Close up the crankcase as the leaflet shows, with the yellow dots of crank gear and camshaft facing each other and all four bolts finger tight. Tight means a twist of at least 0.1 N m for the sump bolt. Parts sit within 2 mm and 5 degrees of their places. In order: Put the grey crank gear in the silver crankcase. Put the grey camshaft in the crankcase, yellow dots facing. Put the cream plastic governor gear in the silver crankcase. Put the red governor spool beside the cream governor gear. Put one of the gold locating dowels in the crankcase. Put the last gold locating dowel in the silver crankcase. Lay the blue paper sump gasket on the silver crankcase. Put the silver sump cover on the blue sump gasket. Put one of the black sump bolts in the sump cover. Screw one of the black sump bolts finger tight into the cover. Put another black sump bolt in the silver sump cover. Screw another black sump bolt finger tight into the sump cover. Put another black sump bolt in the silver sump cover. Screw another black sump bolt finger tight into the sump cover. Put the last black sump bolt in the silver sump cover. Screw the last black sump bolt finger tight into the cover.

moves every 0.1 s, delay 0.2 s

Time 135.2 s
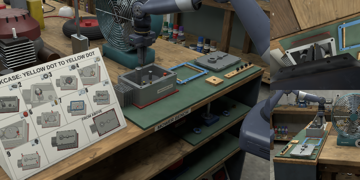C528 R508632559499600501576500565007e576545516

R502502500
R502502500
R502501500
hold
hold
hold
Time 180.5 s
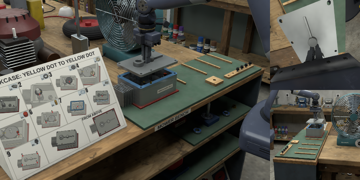C528 R512623540500600501565500424006e583534504

R501498500
hold
R502498500
hold
R501499500
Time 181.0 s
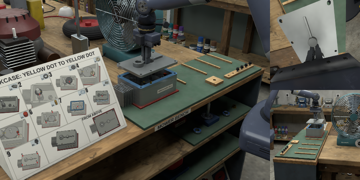C528 R512624540500600500566500424006e582535505

hold
R501499500
R501499500
R501500500
R501500499
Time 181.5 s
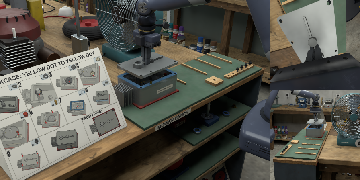C528 R512625540501600501566500424006e582535505

R502500499
R502500500
R501500500
R501500500
R502500500
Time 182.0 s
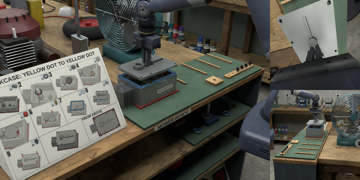C528 R512627540500600501565500424006e582535505

R502500500
R501500500
R501500500
R502500501
R502500501
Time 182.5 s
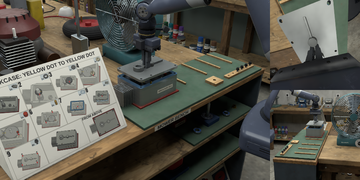C528 R512629540500600501565500424006e581536505

R502500500
R502500500
R501500501
hold
hold
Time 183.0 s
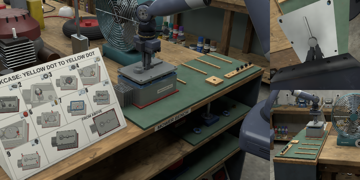C528 R512631540500600500565500424006e581536506

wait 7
R502497500
R502498500
hold
R501498500
R501498500
R501498500500501500500
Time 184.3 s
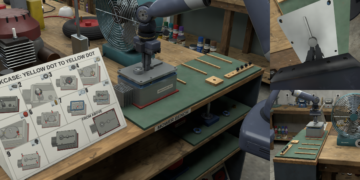C528 R512632540500600500565500424006e580536506

R502498500
R502498500
R501498499
R501499499
hold
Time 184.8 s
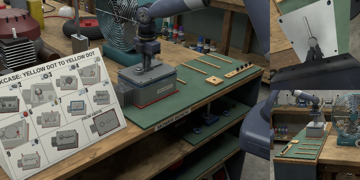C528 R512633540500600500565500424006e580537506

R502498500
R501498500
R501498500
R501498500
hold
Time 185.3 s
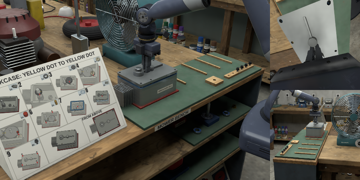C528 R512634540500600500565500424006e580537506

R501498500
R501498500
R501498500
R501498500
R502499500
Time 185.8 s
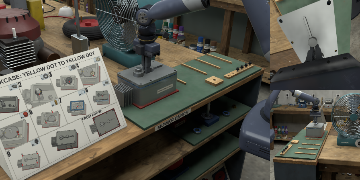C528 R512634540500600500565500424006e579537506

R502499500
R502499500
hold
R501499500
R501500500
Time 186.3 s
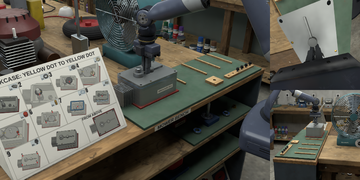C528 R512635540500600500565500424006e579537506

R501501500
R501502500
R501497500
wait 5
R501498500
R501500501
R501501500
R501503500
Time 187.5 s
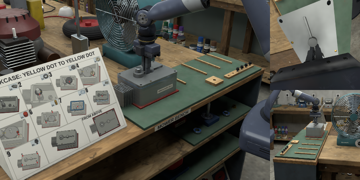C528 R512635540500600500565500424006e579538506

R501504500
R501506500
R501507500
R501509500
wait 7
R501506500
R501504500
R501502500
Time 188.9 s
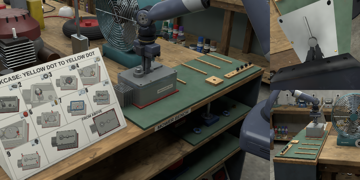C528 R512635540500600501565500424006e579538506

R501502500500500500516
hold
hold
hold
hold
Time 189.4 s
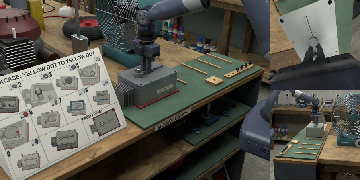C528 R512635541500600501565501424021e579538506

hold
R503497498499500499503
R503491498
R502483499
R502479499
R501477499500499500500
R502478500500497500500
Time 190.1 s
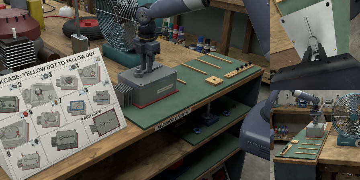C528 R512630540501600500565499424024e581536505

R508485504500491500500
R515493508500485500500
R525497512500483500500
R534497516500482500500
R541496519500482500500
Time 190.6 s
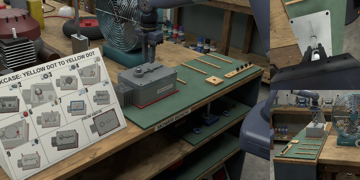C528 R516623542501600500576500435024e587532505

R544496521500482500500
R544498521500482500500
R542501520500482500500
R543502519500482500500
R546502519500483500500
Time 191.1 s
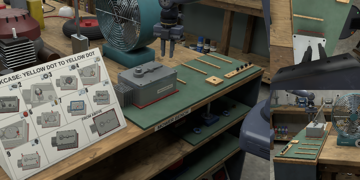C528 R539622553500600500594500465024e600526506

R549502519500484500500
R550503520500484500500
R548504520500484499500
R547506520501484499500
R547507520501484499500
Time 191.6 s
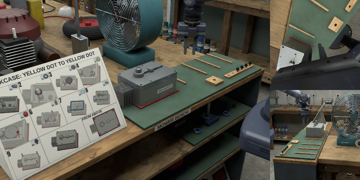C528 R564623563499600500600501496024e611522507

R548508520500483500500
R548510519500483500500
R547511519500484499500
R545512518500484499500
R543513518501484499500
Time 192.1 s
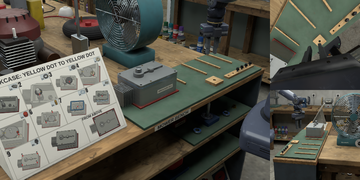C528 R590628574499600500597501526024e619522511

R540514518501484500500
R537516518500484500500
R531515517500485499500
R526514515501486499500
R521514511501490500500
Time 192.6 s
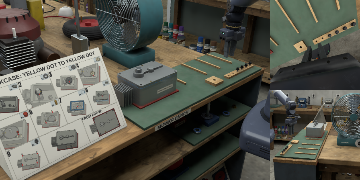C528 R612636583499600500584501554024e625525520

R518515509500494500500
R513517507500497499500
R510518505
R508515503
R506512502
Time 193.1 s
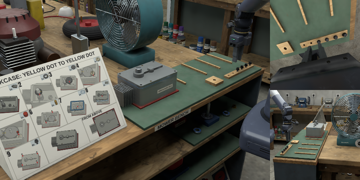C528 R622645589500600500576500565024e628529528

R504508501
R503506501
hold
hold
hold
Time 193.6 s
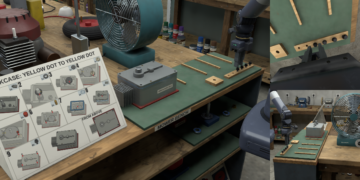C528 R624650590500600500576500565024e629531531

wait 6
R499500499
hold
hold
hold
R500503500
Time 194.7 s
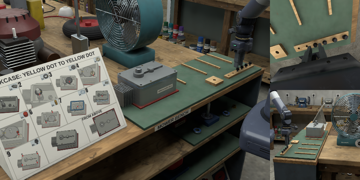C528 R624650590500600500576500565024e628531531

R500507500
R501509499500500501500
R501508499
R501505499
hold
hold
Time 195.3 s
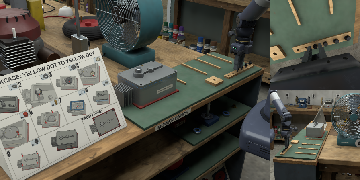C528 R624654590499600500576501565024e629533533

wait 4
R500499500
R500498500
hold
hold
R500500500
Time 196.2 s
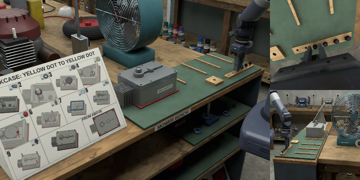C528 R624654590499600500576501565024e629533533

hold
hold
hold
hold
R500499499500500500476
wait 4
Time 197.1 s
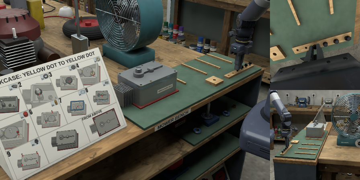C528 R624654590499600500576501565012e629533533

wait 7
R500495500
R500490500
R500486499
R500484499
R497480498
R493478495
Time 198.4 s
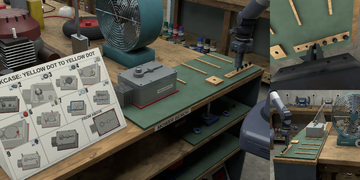C528 R624649590499600500576500565012e629531530

R485475490
R478475486
R471475482
R467477479
R464480478500499500500
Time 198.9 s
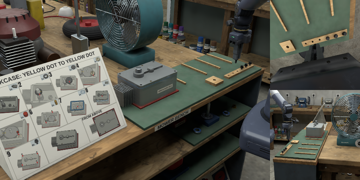C528 R616637585500600500576500565012e626525519

R462484478
R460486477
R459488477
R458489477
R457491477
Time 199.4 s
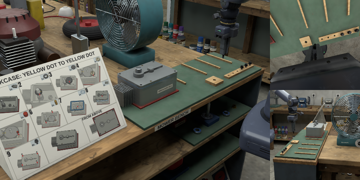C528 R596627573500600501576499565012e620521508

R456494477
R456496477
R457497477
R457498476
R460500477
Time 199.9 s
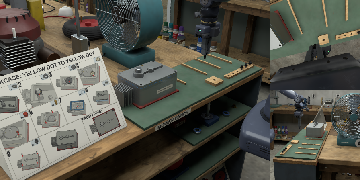C528 R572624561500600501576499565012e614521503

R464500479
R468500482
R473500484
R479500486
R484501489
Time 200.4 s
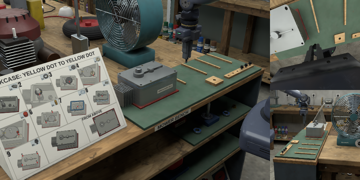C528 R551624550500600501576500565012e606522502

R488503492
R491505493
R494506495
R496507497
R497506498
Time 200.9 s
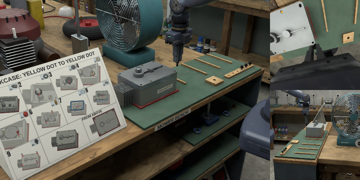C528 R544625545500600500576500565012e602524502

R498503499
hold
hold
hold
hold
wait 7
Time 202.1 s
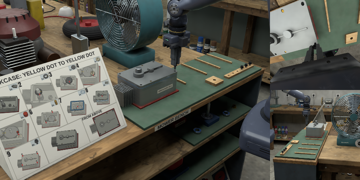C528 R542627544500600500576500565012e600524502

R501501500
R502502500
R502503500
R501502500
R501501500
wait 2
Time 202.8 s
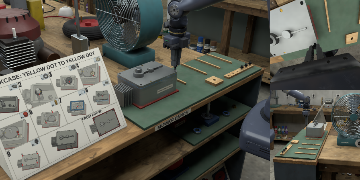C528 R542629544500600500576500565012e600525503

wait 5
R500500500
R500501500
R501502500
R501502500
R501502500
R501502500
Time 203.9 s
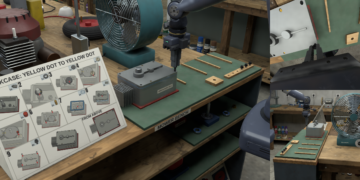C528 R542630544500600500576500565012e600525503

hold
R501501500
R501502500
R501502500
R501502500
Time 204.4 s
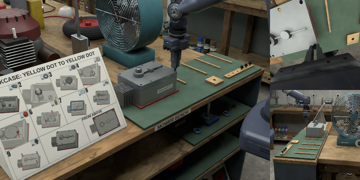C528 R542631544500600500576500565012e599525503

hold
R501501500
R501502500
R500502500
R500501500
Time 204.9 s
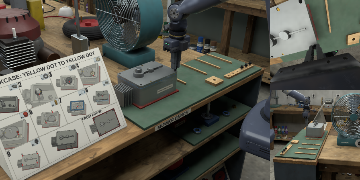C528 R542632544500600500576500565012e599525504

R501501500
R501501500
R501501500
R501502500
hold
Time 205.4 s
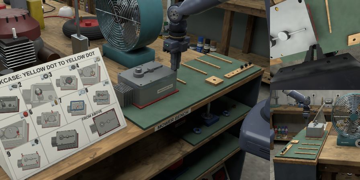C528 R542633545500600500576500565012e598526504

R501499500
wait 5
R501500500
hold
hold
hold
hold
R501501500500500500505
hold
hold
hold
hold
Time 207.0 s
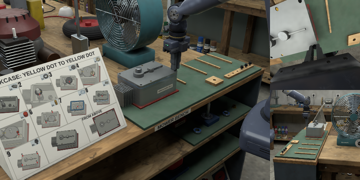C528 R542633545500600500576500565012e598526504

R501500500
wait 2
R501500500500503500500
R501500500500510500500
R501500500500514500500
R501500500500515500500
R501500500500515500500
R501500500500515500500
R501500500500516500500
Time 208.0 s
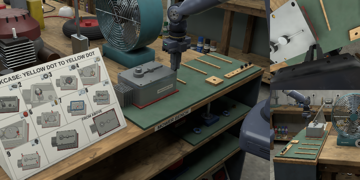C528 R542633545500600500588500548012e598526504

R501500500500516500500
R501500500500515500500
R501500500500515500500
R501500500500515500500
R501500500500515500500
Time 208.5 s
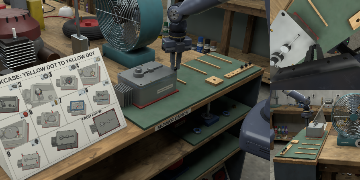C528 R542633545500600500598500521012e598526504

R501500500500515500500
R501500500500515500500
R501500500500515500500
R501500500500516500500
R501500500500516500500
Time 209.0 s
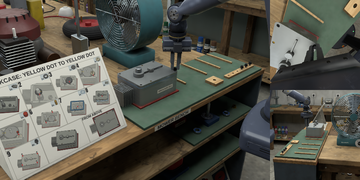C528 R542633545500600500600500492012e598526504

R501500500500515500500
R501500500500511500500
R502500500500505500500
hold
hold
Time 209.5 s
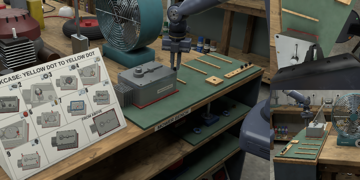C528 R542633545500600500595500468012e598526504

R501500500500508500500
R501500500500522500500
R501500500500532500500
R502500500500535500500
R502500500500535500500
